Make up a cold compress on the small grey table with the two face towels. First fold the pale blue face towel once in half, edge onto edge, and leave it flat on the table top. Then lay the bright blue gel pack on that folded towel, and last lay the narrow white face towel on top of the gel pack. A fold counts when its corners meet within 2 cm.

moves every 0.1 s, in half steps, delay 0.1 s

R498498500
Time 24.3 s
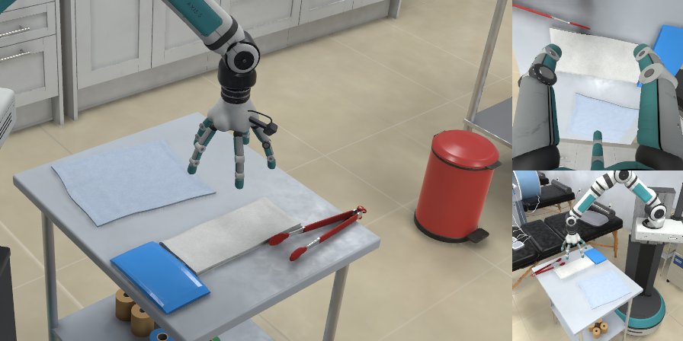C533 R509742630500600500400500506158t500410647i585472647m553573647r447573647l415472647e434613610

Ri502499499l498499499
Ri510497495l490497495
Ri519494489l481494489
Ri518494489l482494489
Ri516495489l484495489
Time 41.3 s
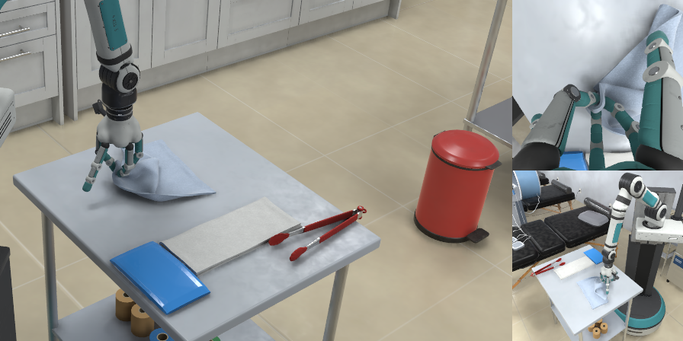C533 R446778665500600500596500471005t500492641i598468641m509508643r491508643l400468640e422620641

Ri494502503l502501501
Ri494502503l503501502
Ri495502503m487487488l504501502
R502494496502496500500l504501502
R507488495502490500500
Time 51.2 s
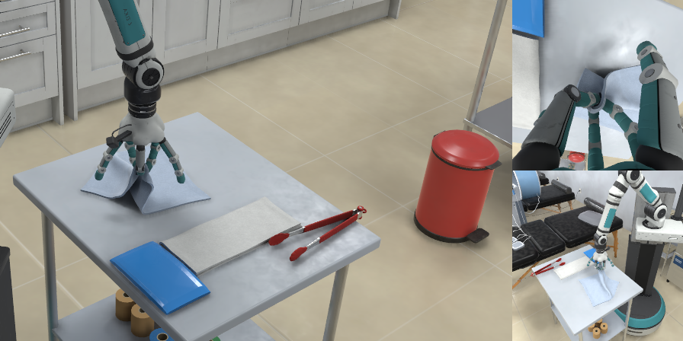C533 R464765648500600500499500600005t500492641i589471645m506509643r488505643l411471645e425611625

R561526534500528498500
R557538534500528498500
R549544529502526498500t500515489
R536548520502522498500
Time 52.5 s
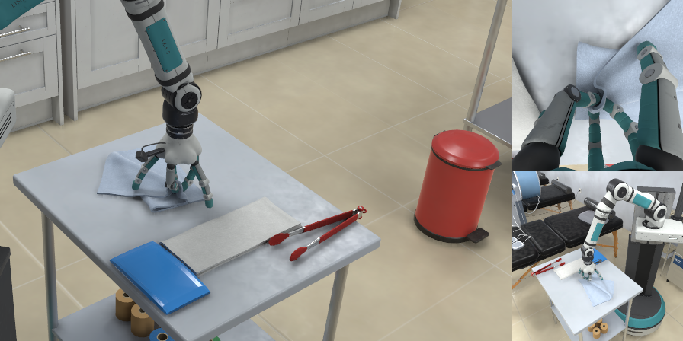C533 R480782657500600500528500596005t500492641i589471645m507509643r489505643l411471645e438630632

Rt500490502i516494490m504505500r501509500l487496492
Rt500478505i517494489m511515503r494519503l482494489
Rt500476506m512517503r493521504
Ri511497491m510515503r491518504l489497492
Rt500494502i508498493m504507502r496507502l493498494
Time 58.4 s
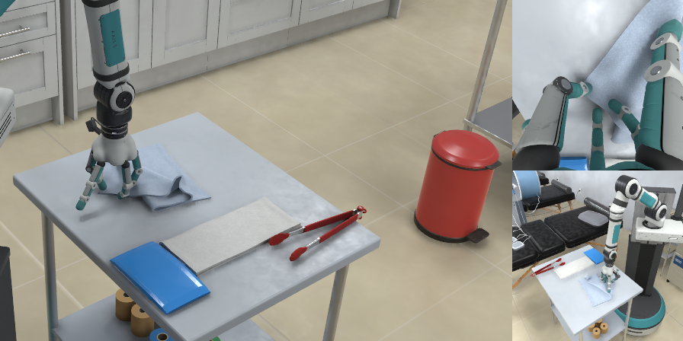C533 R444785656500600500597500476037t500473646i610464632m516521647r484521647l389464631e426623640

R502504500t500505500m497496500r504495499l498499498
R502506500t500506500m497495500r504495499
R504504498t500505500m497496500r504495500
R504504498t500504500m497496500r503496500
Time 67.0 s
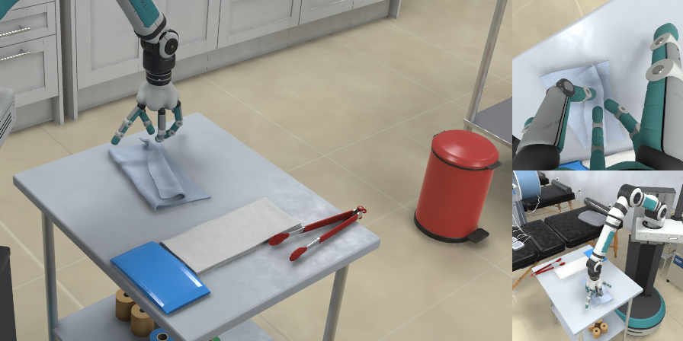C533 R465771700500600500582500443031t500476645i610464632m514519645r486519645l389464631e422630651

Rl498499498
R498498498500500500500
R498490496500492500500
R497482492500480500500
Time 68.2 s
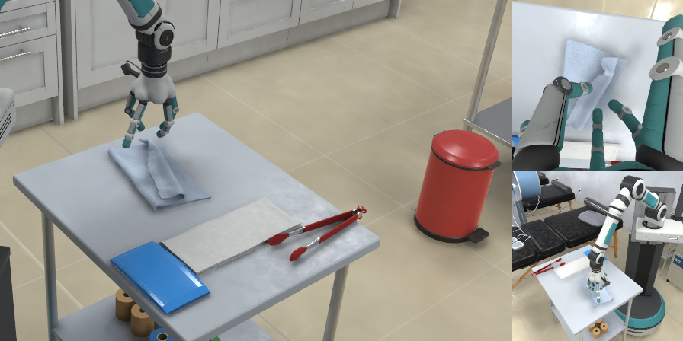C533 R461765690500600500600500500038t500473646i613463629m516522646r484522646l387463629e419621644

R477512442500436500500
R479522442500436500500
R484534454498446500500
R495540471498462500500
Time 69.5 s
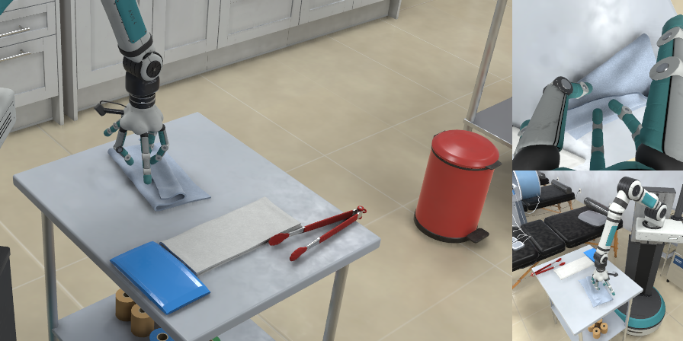C533 R457777678500600500585500552038t500473646i613463629m516522646r484522646l387463629e423624644

R498508498507500489500t500510500m494492500r506492500
R498510496507500489500t500503499m498497499r502498499l500500501
R496510498507500489500t500512494i497501502m493491495r507491495l504501504
R498510496507500489500t500501500i500500499m500499500r501499500l500500501
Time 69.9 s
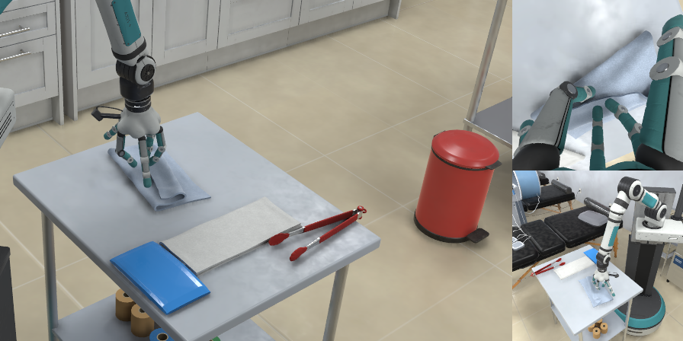C533 R457779678508600505585491552023t500481646i613463629m511516646r488516646l387463629e423624645

R500510496507502487500t500501502i501500499m499498502r501498502
R498510498507500489500
R494510501507500495500t500505498i500500501m497496498r503496498l500501500
R496508500t500501500i500500501m499499500r501499500l499500499
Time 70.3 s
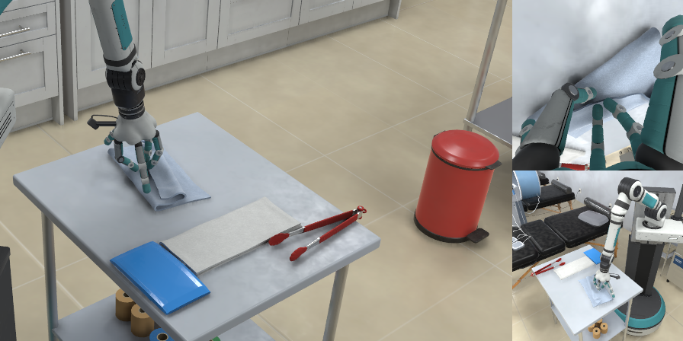C533 R457782678516598509584481551018t500483647i613463629m510514647r490514647l388463630e423625646

R500508498
R500508498
R498508498t500498501
R498506498i502499498
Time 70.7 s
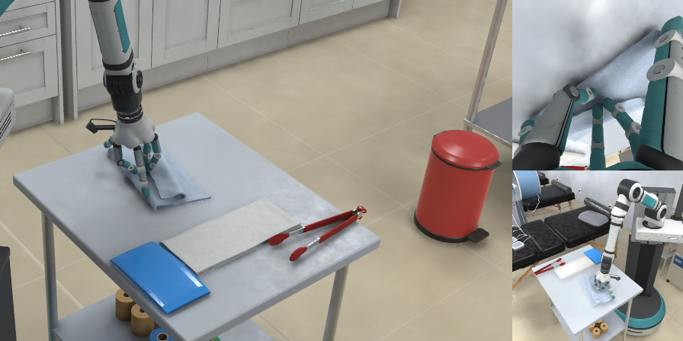C533 R457784678516598510584481551015t500486646i611464631m510513647r491513647l388464629e423626647

R500508498i502499498
R500510498t500496502
R500498498
Rt500494503
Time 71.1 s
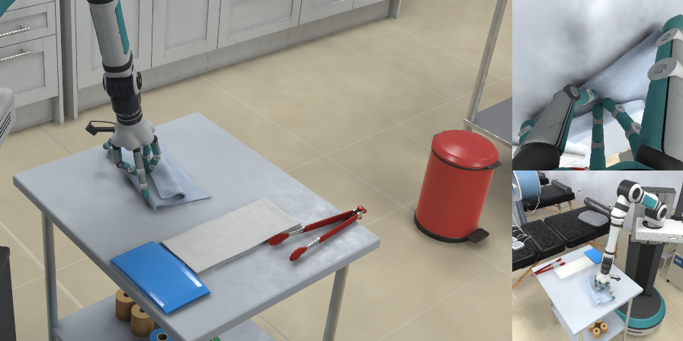C533 R457785678516598510584481551014t500488644i613463629m509513647r491513647l387464629e424627647

Rt500494503r499500500
Rt500494503
hold
Rt500493503
Rt500492503m501501500r499501500
R502502500498498502500t500487503m503504500r496505500
R506502503495498506500t500483502m505507500r494509500
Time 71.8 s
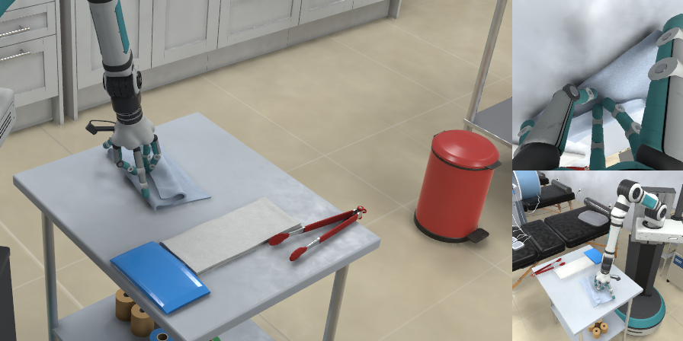C533 R457784678516598510584481551015t500485646i613463629m510513647r490513646l387464629e424627647

R506502503495500508500t500478502m507509500r491512500
R506502503495500506500t500475501m507510500r491512500
R504502500498500504500t500474501m507510500r493510500
R504502500498500504500t500474500m507510500r494508500
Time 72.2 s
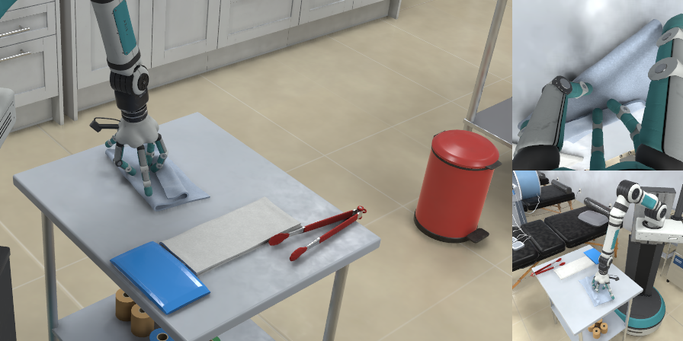C533 R459784679512599507584486552044t500468645i613463629m516522646r482524646l387464629e424628647

R504504498498500504500t500475500m507510500r494508501
R504504500498500504500t500477500m508510501r494509501
R504502500t500479499m508510500r493510500
R504504500500500502500t500481499m508510500r493510500
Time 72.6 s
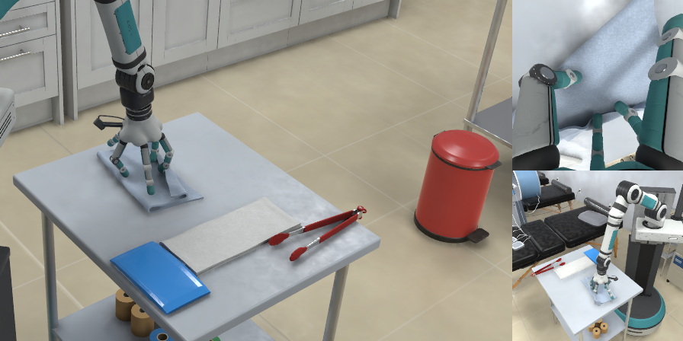C533 R460784680509599505585489552077t500444644i613463629m524534647r475534647l387464629e425628647

R504504498500500502500t500484499m507510500r493510500
R504502500t500486500m507510500r493510500
R504500500498500500500t500489500m506509500r494509500
R504502500t500494501
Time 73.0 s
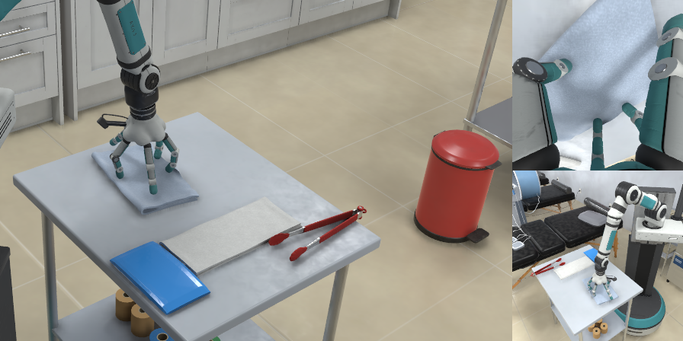C533 R461784680507600505585491552107t500427643i613463629m533545647r467545647l387464629e426629647

R504502500500500500500t500500502
R504500500t500504502
R504502502t500511503i499500500m498498500r502497500
R506502503500500500500t500518502i497501502m495494500r504494500l503501503
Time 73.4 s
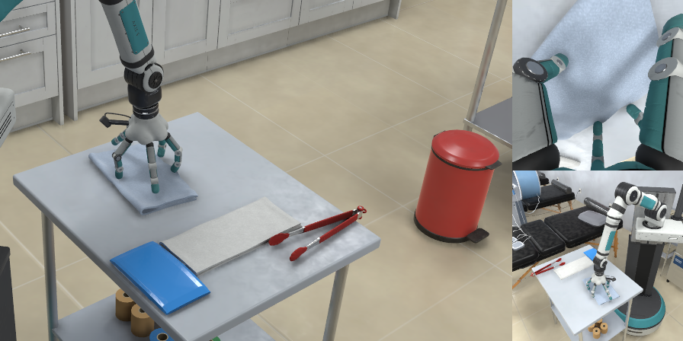C533 R462784681506600503585493552116t500424645i613463629m536549647r465549647l387464629e426630647

R506502503t500523501i495502505m493490499r507490499l505502505
R506504503t500520500i494502505m493490499r507490499l506502505
R506502503t500503500i502499498m504505500r496505500l498499498
R506502503t500496501i503499497
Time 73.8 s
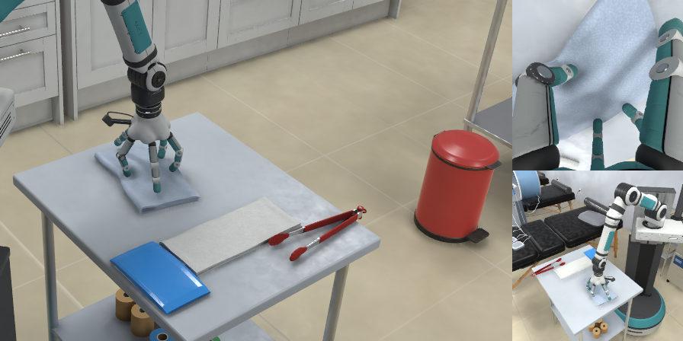C533 R463784682505600503585494552086t500445646i608465633m529540646r471540646l392465634e427631647

R506502503502500500500t500493501i503499497
R506502501t500494501
R506502501i503499498
R504502502t500496500i506498495
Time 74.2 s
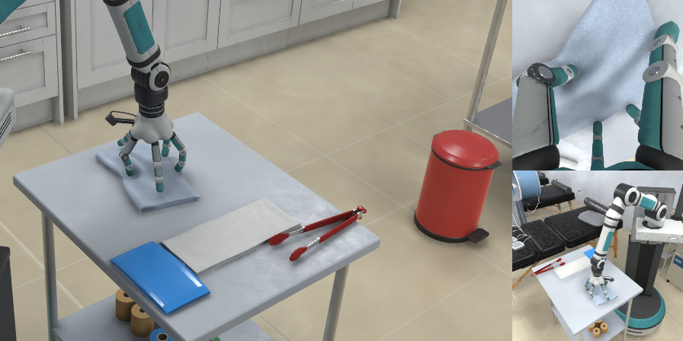C533 R465784682504600503585495552105t500439647i607465635m535549646r465549646l388463629e428632647

R504504500500498498500i507498494
R504504500t500499500i503499497
R504502502500500500500i501500499
R504502502t500502500
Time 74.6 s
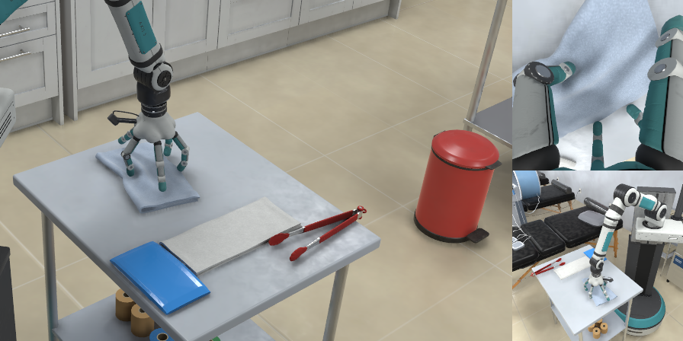C533 R466784683504600502585495553108t500435646i612463630m536549646r464549646l387463629e428632647

R506502503
R506502501t500504500
Rt500504501
Rt500505501
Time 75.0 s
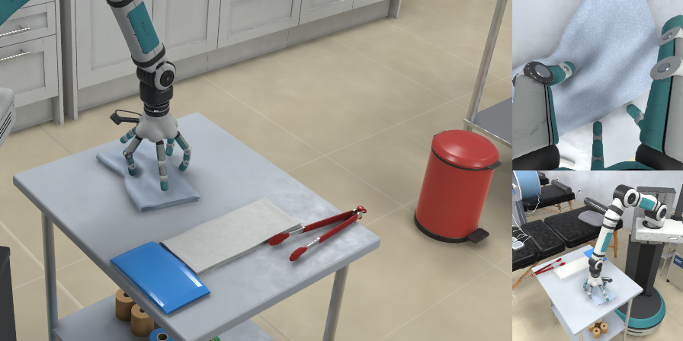C533 R467784684503600502585496552108t500436646i613464629m536549646r464549646l387463629e428633647

hold
R500502500t500505500
hold
Rt500504500
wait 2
R498498498507500491500
R496494496512500483500
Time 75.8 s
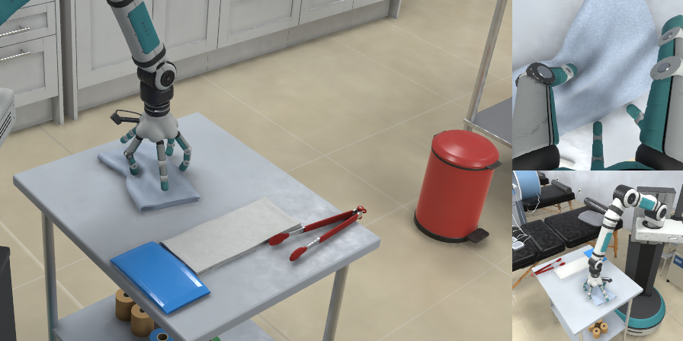C533 R467784684504600502585496552105t500439647i613464629m536549646r464549646l387463629e428632647

R491496493512500481500
R487500491512500483500
R485502489509500485500t500501501
R483504486507500489500t500498501
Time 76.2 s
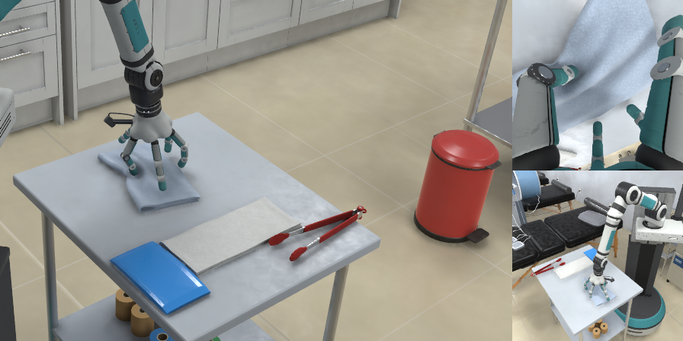C533 R465783683515598509584482552102t500444646i613464629m536549646r464549646l387463629e425628647

R481506486t500494501
R483506486504500496500t500489501
R489506489t500485502
R493504491t500481502
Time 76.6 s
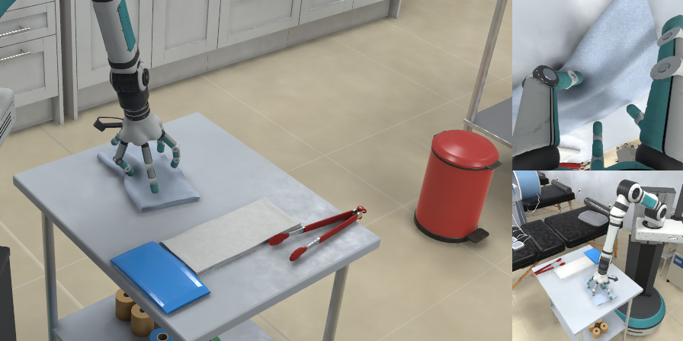C533 R461783680518598512583478551097t500452645i613464629m536549646r464549646l387463629e424626646

R498502496t500478502
Rt500475502
Rt500473501
R508504505t500472501
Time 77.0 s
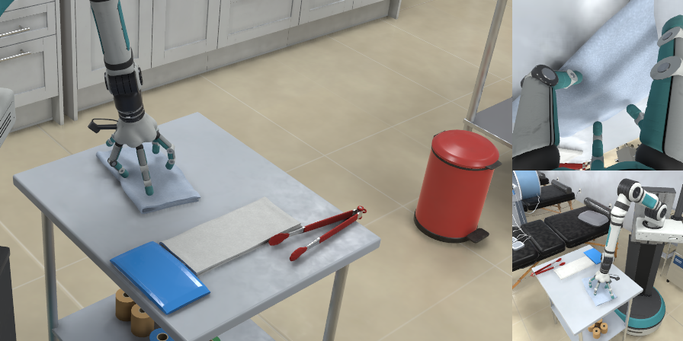C533 R459783679518598512583478551098t500450645i613464629m536549646r464549646l387463629e423626646

Rt500471500
Rt500470500
Rt500469500
Rt500469500
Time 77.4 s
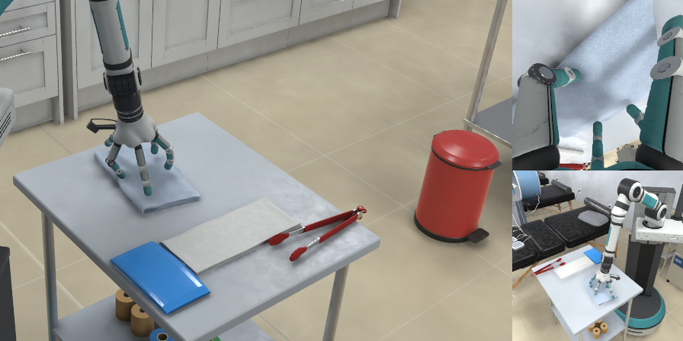C533 R458783678518598512583479551101t500446645i613464629m536549646r464549646l387463629e423625646

R517504510500500496500t500469499
Rt500468499
hold
R500500500500500500500
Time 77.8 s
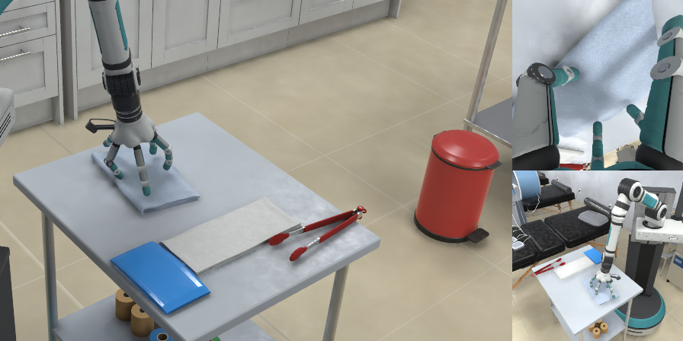C533 R457782678517598511583479552102t500445645i613464629m536549646r464549646l387463629e423625646

R508492505500500498500t500487502
R528480519503502492500t500492501
R540470528503502492500t500497501
R534460521500502496500t500503500
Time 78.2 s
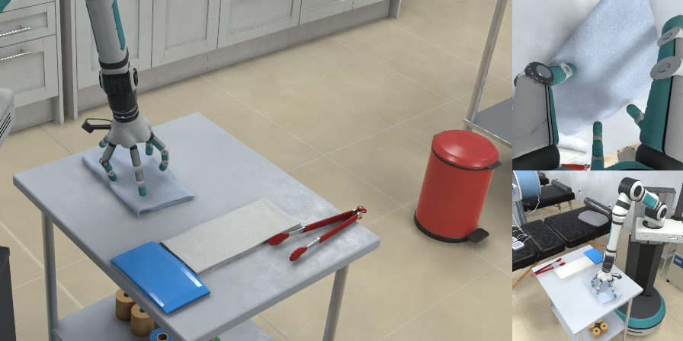C533 R456781677517598510584480551108t500435646i613464629m536549646r464549646l387463629e422624645

R521456510500500500500t500504500m498497500r502497500
R508460501500498502500t500501500m500499500r500499500
R500464496498498504500t500501500r500500501
R502462484497500506500t500501500m501501500r499501500
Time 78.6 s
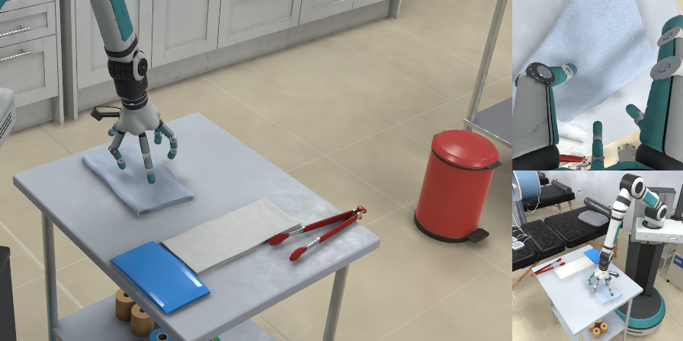C533 R460773679516598509583481552104t500438647i613464629m535548646r465548646l387463629e420619642

R506446458495500508500
R513440429493500511500
R517460405493498513500
R520484393491496513500
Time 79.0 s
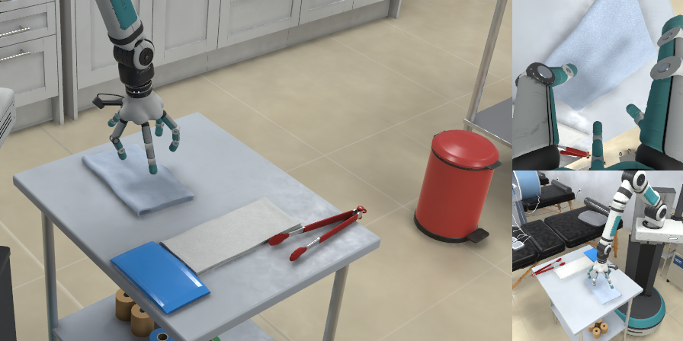C533 R462763668510599506584489552105t500439646i613464629m536549646r464549646l387463629e419610631

R520496391491494511500
R520498391493494509500
R521500389495494506500
R519500389498494502500
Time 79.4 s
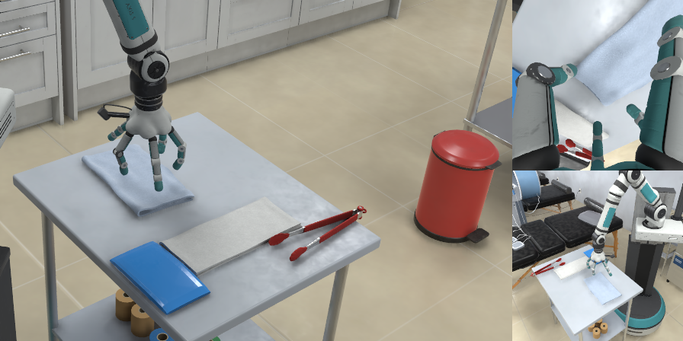C533 R466762645502600501583498556105t500439646i613464629m536549646r464549646l387463629e424608620

R519498389498494500500
R518498391498494500500
R520500391498494500500
R518502391498494500500
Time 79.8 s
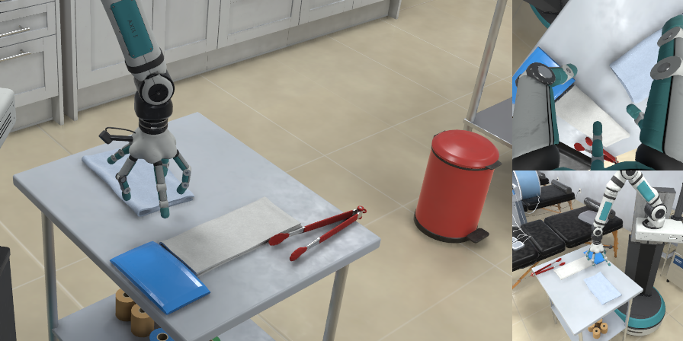C533 R470761621501600501580499560105t500439646i613464629m536549646r464549646l387463629e427607607

R518506391498494498500
R520518395498494498500
R519538401498494500500
R516550413
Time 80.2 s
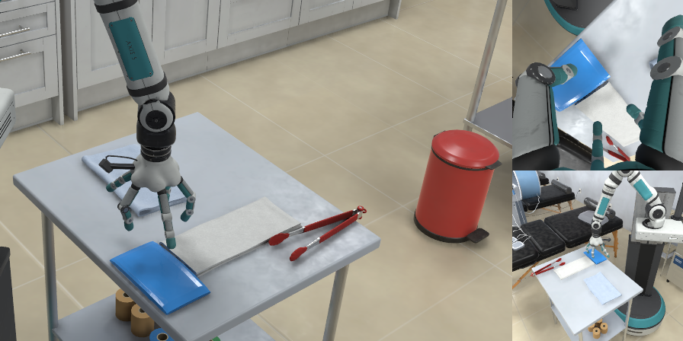C533 R473764598501600501577498564105t500439646i613464629m536549646r464549646l387463629e432610594

R512550437
R508542459
R504532474
R502522484
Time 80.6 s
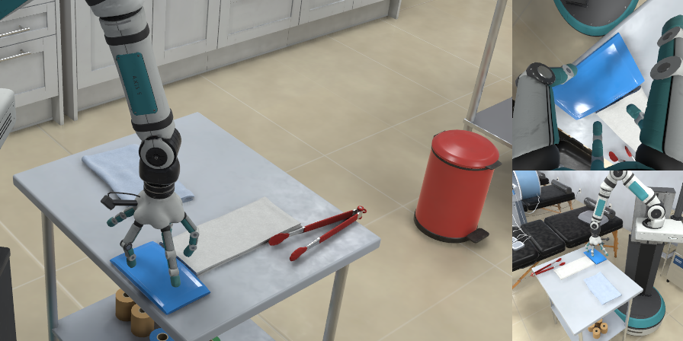C533 R476774585501600501576499565105t500439646i613464629m536549646r464549646l387463629e439617588

hold
hold
hold
hold
